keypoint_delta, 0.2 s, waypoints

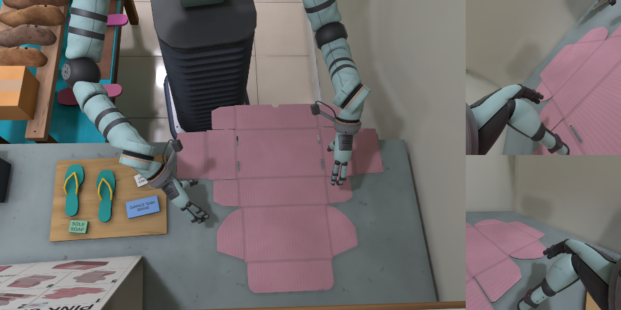R -52 930 211, 57 82 8, 29 -10 -95, 81, tips 13 -11 103, 18 88 105, 3 89 105. L 302 921 306, 1 99 -14, -3 14 99, 81, tips 13 10 103, 18 -89 104, 4 -89 106. Base. Camera 981, 3 94 34, 100 -4 0

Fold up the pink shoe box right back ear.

R485508472550471490527464485t500500500i500501500m500500500 L500500500501501501501501501t500500500i500500500m500500500 B500500500
